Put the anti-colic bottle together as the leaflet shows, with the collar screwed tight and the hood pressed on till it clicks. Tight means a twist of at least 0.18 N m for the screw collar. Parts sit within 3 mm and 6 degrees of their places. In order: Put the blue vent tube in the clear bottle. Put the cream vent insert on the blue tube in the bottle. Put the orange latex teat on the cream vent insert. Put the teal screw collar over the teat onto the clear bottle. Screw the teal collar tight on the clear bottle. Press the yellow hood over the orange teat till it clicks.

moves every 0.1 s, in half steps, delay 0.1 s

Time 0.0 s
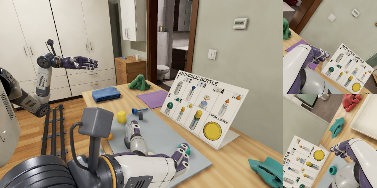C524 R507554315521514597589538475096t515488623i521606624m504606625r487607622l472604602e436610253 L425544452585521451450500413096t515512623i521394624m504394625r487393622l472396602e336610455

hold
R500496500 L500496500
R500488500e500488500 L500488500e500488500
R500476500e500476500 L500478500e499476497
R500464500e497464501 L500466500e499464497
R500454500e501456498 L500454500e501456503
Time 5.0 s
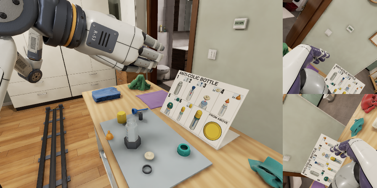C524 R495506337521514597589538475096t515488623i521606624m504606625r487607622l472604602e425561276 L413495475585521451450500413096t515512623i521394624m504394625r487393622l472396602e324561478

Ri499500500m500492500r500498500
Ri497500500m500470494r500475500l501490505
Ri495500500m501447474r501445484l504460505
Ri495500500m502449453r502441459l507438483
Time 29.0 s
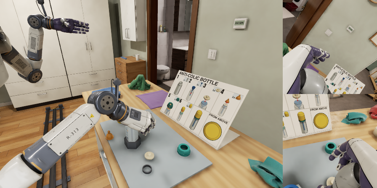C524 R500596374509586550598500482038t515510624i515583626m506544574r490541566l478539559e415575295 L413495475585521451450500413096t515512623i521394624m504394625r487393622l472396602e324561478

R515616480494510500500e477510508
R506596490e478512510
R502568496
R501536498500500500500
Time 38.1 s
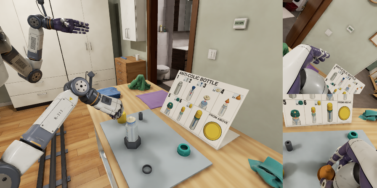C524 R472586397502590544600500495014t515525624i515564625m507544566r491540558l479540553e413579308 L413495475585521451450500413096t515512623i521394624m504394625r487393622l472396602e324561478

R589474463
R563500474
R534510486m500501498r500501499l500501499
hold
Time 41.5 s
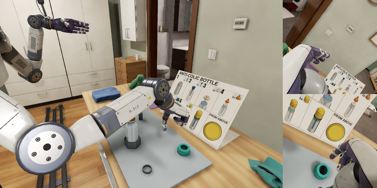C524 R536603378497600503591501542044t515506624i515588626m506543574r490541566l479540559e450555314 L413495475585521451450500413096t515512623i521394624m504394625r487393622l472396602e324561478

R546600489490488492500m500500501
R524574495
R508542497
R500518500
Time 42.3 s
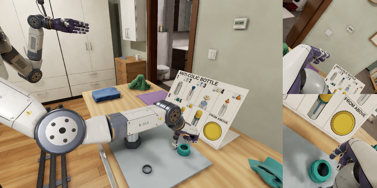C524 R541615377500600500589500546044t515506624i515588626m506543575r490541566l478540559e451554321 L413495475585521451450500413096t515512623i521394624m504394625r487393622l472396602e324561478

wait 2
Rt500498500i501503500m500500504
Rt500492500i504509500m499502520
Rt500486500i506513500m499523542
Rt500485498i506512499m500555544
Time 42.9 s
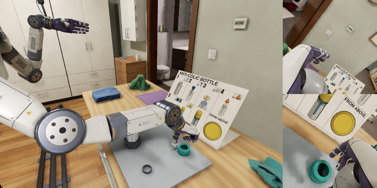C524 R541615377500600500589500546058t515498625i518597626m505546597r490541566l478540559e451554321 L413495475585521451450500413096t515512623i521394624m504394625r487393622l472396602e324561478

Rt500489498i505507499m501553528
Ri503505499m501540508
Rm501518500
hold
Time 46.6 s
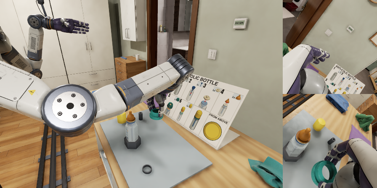C524 R508576387501600500439501579041t515517625i524573625m506574625r490541559l478541553e462538321 L413495475585521451450500413096t515512623i521394624m504394625r487393622l472396602e324561478

R422454520498398504500r500501498l500501498e523448544
R422462520499396502500e524440536
R428478518499402502500e519442532
R432496517499410502500r500501499e515452532
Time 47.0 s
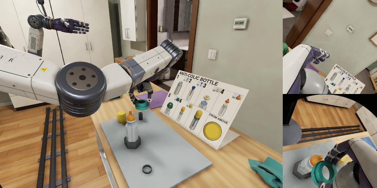C524 R493569390501600500403501523041t515517625i524573625m506574625r490541557l478542551e466528328 L413495475585521451450500413096t515512623i521394624m504394625r487393622l472396602e324561478

R444526514498428504500e508466527
R461556510499456502500e504484517
R479572504499480502500e500496511
R491572501e496506509
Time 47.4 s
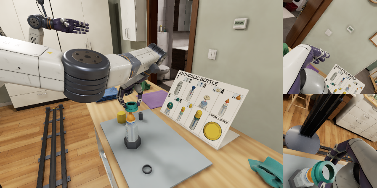C524 R485578392500600500401500488041t515517625i524573625m506574625r490542556l478542551e467524332 L413495475585521451450500413096t515512623i521394624m504394625r487393622l472396602e324561478

R498554499
R500528500500500500500
R500508500
hold
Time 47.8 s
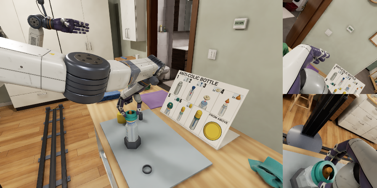C524 R485585392500600500401500488041t515517625i524573625m506574625r490542556l478542551e467525333 L413495475585521451450500413096t515512623i521394624m504394625r487393622l472396602e324561478

hold
R500500496504500500500
R499502493510500502500
R498508495
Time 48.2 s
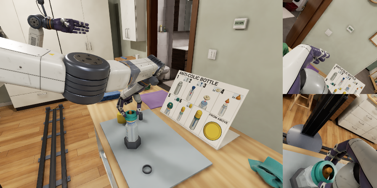C524 R485585392500600502401500488041t515517625i524573625m506574625r490542556l478542551e467526331 L413495475585521451450500413096t515512623i521394624m504394625r487393622l472396602e324561478

R498512499
R500516500
R502514501
R501512498
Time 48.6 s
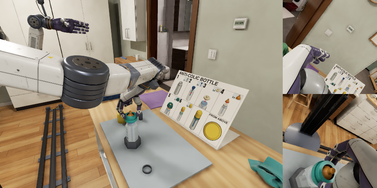C524 R484587392499600504401499488041t515517625i524573625m506574625r490542556l478542551e466527330 L413495475585521451450500413096t515512623i521394624m504394625r487393622l472396602e324561478

R501510498
R501512498
R500512500
hold
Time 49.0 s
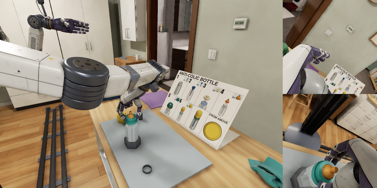C524 R485590391499600504401499488041t515517625i524573625m506574625r490542556l478542551e466528331 L413495475585521451450500413096t515512623i521394624m504394625r487393622l472396602e324561478

R499504502
hold
hold
hold
R499502502496524500500
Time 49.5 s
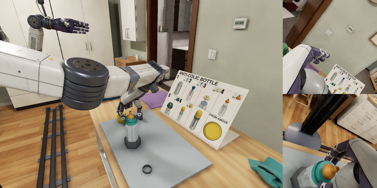C524 R484590391499600504401500488041t515517625i524572625m506574625r490542556l478542551e466528331 L413495475585521451450500413096t515512623i521394624m504394625r487393622l472396602e324561478

R498502504492552499500
R498502504492582499500i498489498m501488496r500501500e500512437
R500502500496602500500
R503502499500614500500
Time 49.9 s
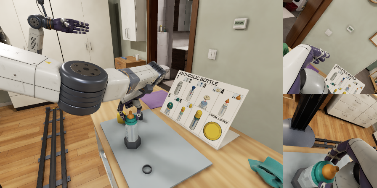C524 R484590392500600500403501525041t515517625i524572625m506574625r490543556l478542551e466531321 L413495475585521451450500413096t515512623i521394624m504394625r487393622l472396602e324561478

R503502499500616500500e482516382
R502502501501616498500
R502502501501616498500
R502502501503608499500
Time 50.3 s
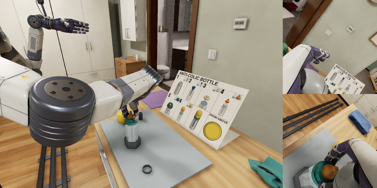C524 R484590392500600499448501585041t515517625i524572626m507573625r490543556l478542551e462533301 L413495475585521451450500413096t515512623i521394624m504394625r487393622l472396602e324561478

R501502498503602499500
R501502498503596499500
R500502500500592500500
R500502500500590500500
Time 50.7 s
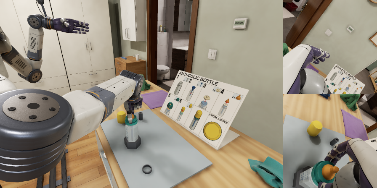C524 R484590392500600500512500599041t515517625i524572626m507573625r490543556l478542551e459533290 L413495475585521451450500413096t515512623i521394624m504394625r487393622l472396602e324561478

R502502501500596500500
R503502499501602498500t503522496i498490498m499489497
R503502499499608497500
R500502500499614497500
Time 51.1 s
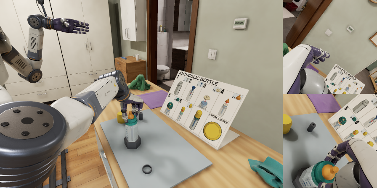C524 R485590392499600500569500572041t515517625i523572626m507573625r490543556l478542551e456540293 L413495475585521451450500413096t515512623i521394624m504394625r487393622l472396602e324561478

R502502501498616499500
R500502500498614499500
R501502498498598499500
R499502497498576499500t501519496i499491498m500491497e492526572
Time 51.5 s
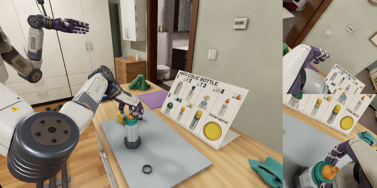C524 R485590392500600500600500505041t516517625i523572626m506573625r490543556l478542551e453551309 L413495475585521451450500413096t515512623i521394624m504394625r487393622l472396602e324561478

R499502497498546499500t500508499i500496499m500496499
Rt500499500i500501500m500501500
R499502497497486501500t500497500i500503500m500503500
R498502499499456502500t500495500i499504500m500504500
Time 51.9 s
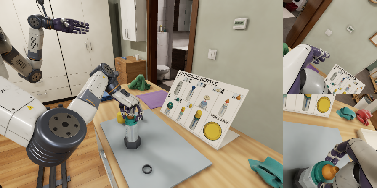C524 R485590392500600500598500479044t516515625i523574626m506575625r490543556l478542551e453552314 L413495475585521451450500413096t515512623i521394624m504394625r487393622l472396602e324561478

R501500498500424500500t500491500i500512500m500510500r500499502l501498502
R500500500500402500500t500494500i500510500m500508500r500498506l501498503e513456410
R500498500500390500500t499497500i501506500r500499505l501498506
R500498500502386501500t499501500r500499503l500499505
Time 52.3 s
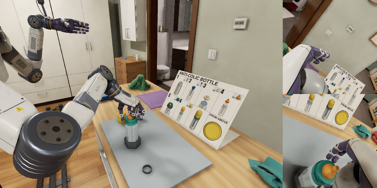C524 R485591392500600499595500530061t516508625i523585626m506584625r490541560l479540553e455545299 L413495475585521451450500413096t515512623i521394624m504394625r487393622l472396602e324561478

R500498500502390501500r500500502l500499503
R500498500502394501500r500500502l500500502e519436454
R499498502502400501500r500500502l500500502
R502498501504406502500r500500502
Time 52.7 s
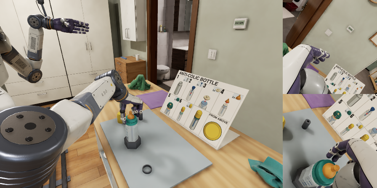C524 R484591392500600498551501586060t515509625i524585626m506584625r490541563l479539558e458534290 L413495475585521451450500413096t515512623i521394624m504394625r487393622l472396602e324561478

R502498501504410502500r500500502
R503498499502410501500
R501498503502408501500r500499501
R499498502499404502500r500499501
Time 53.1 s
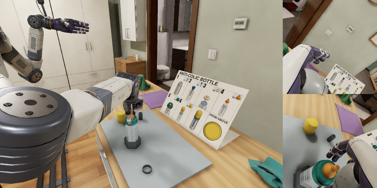C524 R485591392501600499492501600060t515509625i524585626m506584625r490541565l478539559e461531294 L413495475585521451450500413096t515512623i521394624m504394625r487393622l472396602e324561478

R499500502499396502500
R499498502500388500500
R500500500502384501500
R500500500500384500500e518482614
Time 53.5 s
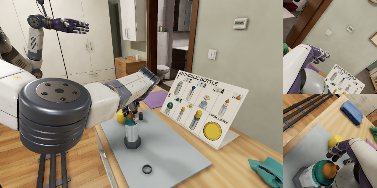C524 R484590392500600500430500571060t515509625i524585626m506584625r490540566l478539559e465532311 L413495475585521451450500413096t515512623i521394624m504394625r487393622l472396602e324561478

R498500499497384501500e515470619
R500498500497394501500t500504500i500496500m500495501
R500498500497414501500
R501500498498442499500i500496500m500495500
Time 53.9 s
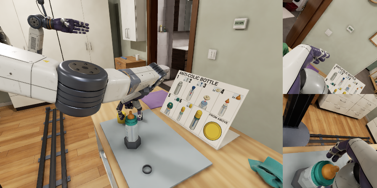C524 R484590392499600501400499506057t515511625i524583626m506582625r490540566l478539559e466527330 L413496475585521451450500413096t515512623i521394624m504394625r487393622l472396602e324561478

Rt500504500i500495500m500494500
R501500498498490499500i500495500m500494500
Rt500504500i500495500m500495500
Rt500504500i500494500m500494500
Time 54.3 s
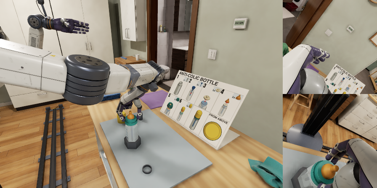C524 R484590392499600500401499487046t515515625i524577626m506575626r490540566l478539559e466527334 L413495475585521451450500413096t515512623i521394624m504394625r487393622l472396602e324561478

R500502500500504500500t500499500i500494500m500499500
R500502500501524498500i500494500e505498478
R500502500501548498500t501508499i500497499m500496499
R503500499498578499500t501517497i499495498m500492497r500500497l501501498
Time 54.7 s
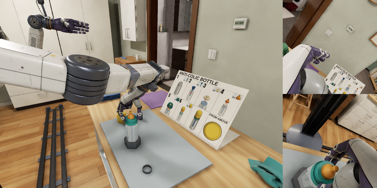C524 R484590392500600500400500497045t514513625i524572626m506573626r490540566l478539559e467527330 L413495475585521451450500413096t515512623i521394624m504394625r487393622l472396602e324561478

R501502498500600500500t502524496i499492498m500490497
R501502498500612500500i499491498m500489496r500500497l501500497e493516387
R501500498501614498500i499490498m500487496r500500497l500500498
R501500498501616498500t504521496l500500498
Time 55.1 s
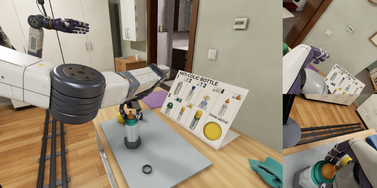C524 R484590392500600499419501558042t514517624i524573625m506574626r491540563l479540557e465530311 L413495475585521451450500413096t515512623i521394624m504394625r487393622l472396602e324561478

R501500498503614499500r500500497l500500498
R501500498503608499500e481488414
R501502498502600501500i498490498r500500497l500501498
R500500500500594500500e485494453
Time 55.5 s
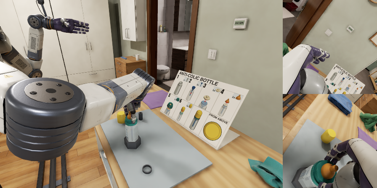C524 R485590392500600499479501598042t515516625i524573625m506574626r491540560l479540554e462528294 L413495475585521451450500413096t515512623i521394624m504394625r487393622l472396602e324561478

R498502499500588500500r499501498l500501498
R498502499499586497500
R501502498499588497500
R500502500500596500500r500501499l500501499
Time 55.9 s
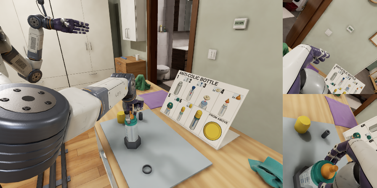C524 R485591392500600500537501593042t515516625i524573625m506574626r490541557l478541552e459531290 L413495475585521451450500413096t515512623i521394624m504394625r487393622l472396602e324561478

R500502500500602500500
R500502500498610499500
R500502500498614499500r500502499l500500499
R500502500498616499500e494554593
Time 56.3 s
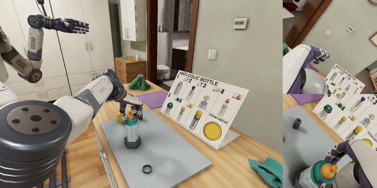C524 R485591392499600501592500540042t515516625i524573625m506574626r490542556l478542551e457542298 L413495475585521451450500413096t515512623i521394624m504394625r487393622l472396602e324561478

R498502499498606499500
R497500501496586498500
R497500501498558499500t502512498i499494499m500493498
R497500501498530499500t500501500i500499500m500499500
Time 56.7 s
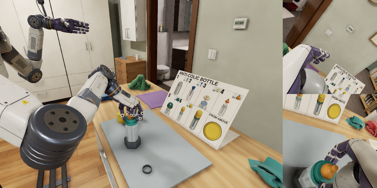C524 R485591392500600501598500482042t515516625i524573625m506574626r490543556l478542551e455549313 L413495475585521451450500413096t515512623i521394624m504394625r487393622l472396602e324561478

R500502500497498501500t500498500i500502500m500502500
R500502500497468501500t500496500i500504500m500504500e510482472
R500500500499438502500t500492500i500510500m500511500r500499502l500499501
R500500500500412500500i500510500r500498504l500499504
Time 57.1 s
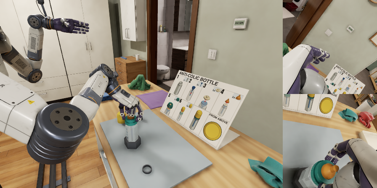C524 R485591392500600499600500492048t515513625i524576625m506577626r490543556l478542551e456546309 L413495475585521451450500413096t515512623i521394624m504394625r487393622l472396602e324561478

R500500500500394500500t500497500i500507500m500506500r500497505l500499503
R499500497500386500500r500499506l501499505e508444412
R500498500502388501500
R500498500502394501500r500500504l500500503
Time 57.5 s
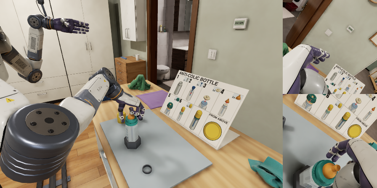C524 R485591392500600498582501557061t514509625i524585625m506584626r490540562l478540556e458537294 L413495474585521451450500413096t515512623i521394624m504394625r487393622l472396602e324561478

R499500502502400501500l500500502e517440470
R500498500502408501500r500500502
R503498499502416501500
R503498499501416503500r500500501l501500501
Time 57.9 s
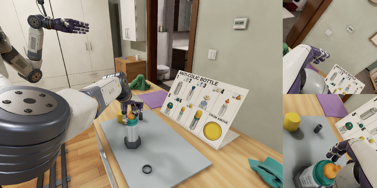C524 R484591392501600499531501595061t514509625i524585625m506584626r490540565l478540558e461527290 L413495475585521451450500413096t515512623i521394624m504394625r487393622l472396602e324561478

R502498501501414503500
R499498502501412503500l500499501
R499500502502406501500l500499501
R499500502502396501500
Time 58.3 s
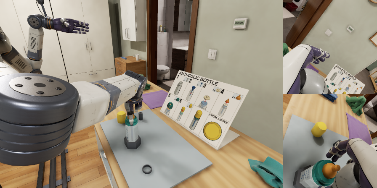C524 R485591392500600499474501596061t514509625i524585625m506584626r490540566l479539559e463528298 L413495475585521451450500413096t515512623i521394624m504394625r487393622l472396602e324561478

R499500502500388500500
R499500502500384500500
R497500501499384502500e514488618
R498500499499384502500i500499500m500498500e511474619
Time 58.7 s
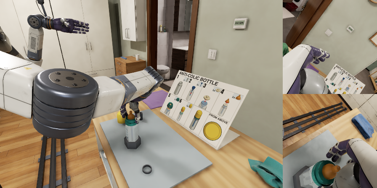C524 R484591392500600500416500554061t514509625i524585625m506584626r490540566l479539560e466529317 L413495475585521451450500413096t515512623i521394624m504394625r487393622l472396602e324561478

R501500498498396499500t501504500i500495500m500495500
R501500498498420499500m500495500
R501500498496450498500t500504500i500495500m500494500
R501500498498476499500t500504500i500495500m500494500
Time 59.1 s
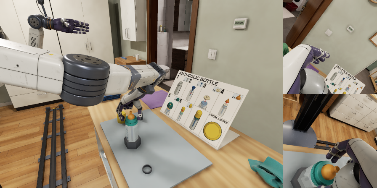C524 R484591392499600501400499494053t515512625i524580625m506580626r490540566l479539560e467525333 L413496475585521451450500413096t515512623i521394624m504394625r487393622l472396602e324561478

Rt500504500i500495500m500494500
Rt500504500i500495500m500494500
Rt500499500i500495500m500494500
R500500500498506499500t500499500i500495500m500499499
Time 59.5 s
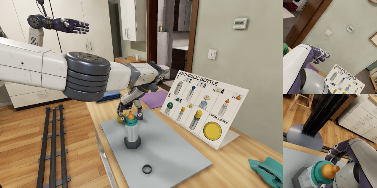C524 R484591392499600500401499488045t515514625i524574625m506574626r490540566l479539560e467525334 L413495475585521451450500413096t515512623i521394624m504394625r487393622l472396602e324561478

R500500500498526499500i500495500
R500502500501554498500i500497500e507504451
R501502498501582498500t501510499i499497499m500494499r500500499l500500499
R503502499500602500500t501518497i498494498m500490498r500500497l501500497
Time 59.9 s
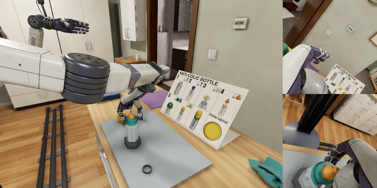C524 R484591392500600500401500511044t515513625i524571626m506573625r490540566l479539560e467526326 L413496475585521451450500413096t515512623i521394624m504394625r487393622l472396602e324561478

R503502499500614500500t502523496i498491498m500488497e493512387
R503502499502616501500r500500497l501501497
R503502499501616498500i499489498m499487496r500500497l501500497
R503502499501614498500r500500497l500500498e483488400
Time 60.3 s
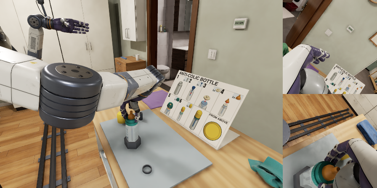C524 R484591392500600499434500575042t515515624i524571625m506573625r490540563l479539556e465527305 L413495475585521451450500413096t515512623i521394624m504394625r487393622l472396602e324561478

R501502498501602498500r500500497l500500498
R502502496501592498500
R501502498500584500500i499490498r500501497l500501498
R501502498500580500500e488502471
